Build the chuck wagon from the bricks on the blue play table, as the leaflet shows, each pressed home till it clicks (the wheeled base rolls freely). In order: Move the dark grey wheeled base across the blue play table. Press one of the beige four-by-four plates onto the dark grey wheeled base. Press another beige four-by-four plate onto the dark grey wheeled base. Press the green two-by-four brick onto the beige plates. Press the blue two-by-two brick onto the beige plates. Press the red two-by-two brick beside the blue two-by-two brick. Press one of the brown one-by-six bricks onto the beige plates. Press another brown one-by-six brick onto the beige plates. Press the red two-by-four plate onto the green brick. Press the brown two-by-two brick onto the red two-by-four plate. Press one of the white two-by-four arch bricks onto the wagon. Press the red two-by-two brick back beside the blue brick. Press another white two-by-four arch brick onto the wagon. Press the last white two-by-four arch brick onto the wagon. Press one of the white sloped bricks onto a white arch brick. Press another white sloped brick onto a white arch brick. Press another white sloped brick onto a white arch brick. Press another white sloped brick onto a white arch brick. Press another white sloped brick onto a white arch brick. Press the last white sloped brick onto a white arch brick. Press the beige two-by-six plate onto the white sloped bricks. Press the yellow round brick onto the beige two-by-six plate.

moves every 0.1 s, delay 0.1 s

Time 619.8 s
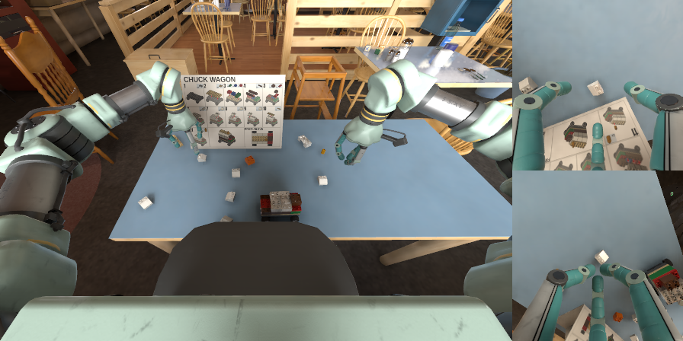C552 R574603346500600499410500457009t500488646i511506647m489506647e623553296 L437614374499600500400499492087t500552646i545474646m455474646e399558315 E500552

hold
hold
hold
L501499499
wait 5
R501499498 B500500501
R503499497500501500500 B500500503
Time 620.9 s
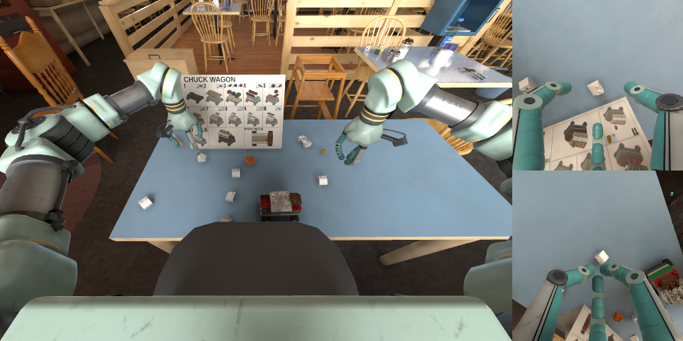C552 R574603346500600499410500457009t500488646i511506647m489506647e623553296 L437614374499600500400499492087t500552646i545474646m455474646e399559315 E500552

R505499496 B500500505
R506498495500502500500 B499500507
R507498494500502500500 B499500508
R509498493500503500500 B499500510
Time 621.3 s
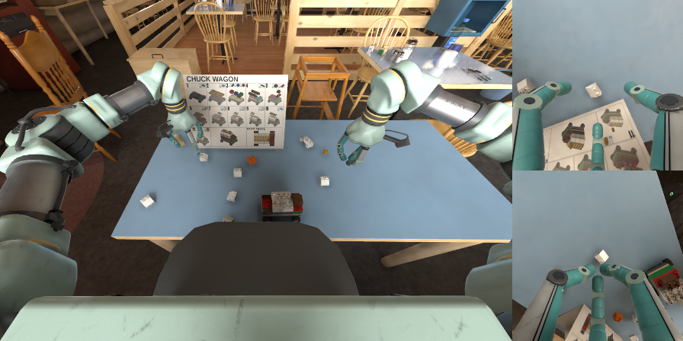C552 R575603345500600499409500458009t500488646i511506647m489506647e624553295 L437614374499600500400499492087t500552646i545474646m455474646e399559315 E500552

R511499492500503500500 B500500511
R513499492500503500500 B499500513
R514499491500503500500 B499499514
R516498489500504500500 B499499515
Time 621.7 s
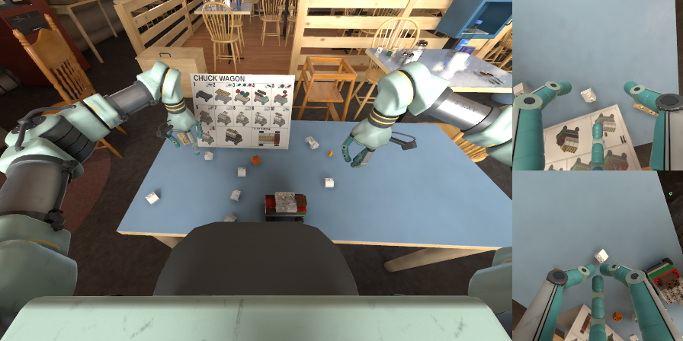C552 R579603343500600499408500461009t500488646i511506647m489506647e627553292 L437614374499600500400499491087t500552646i545474646m455474646e399559315 E500552

R517498487500504500500 L500498498 B499500517
R518499487500505500500 B499500518
R518499486500505500500 B499500519
R520499485500505500500 B499500520
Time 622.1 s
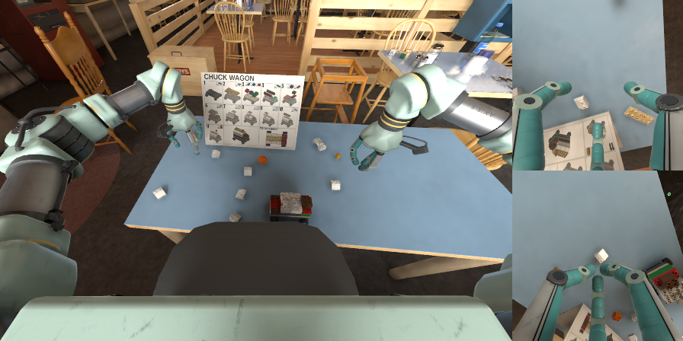C552 R584603340500600499406500465009t500488646i511506647m489506647e630553287 L436614374499600500400499491087t500552646i545474646m455474646e399559315 E500552

R521499484500506500500 B498500521
R521498483500506499500 B498499522
R522498481500506499500 B498499523
R522498481500506500500 B499499524
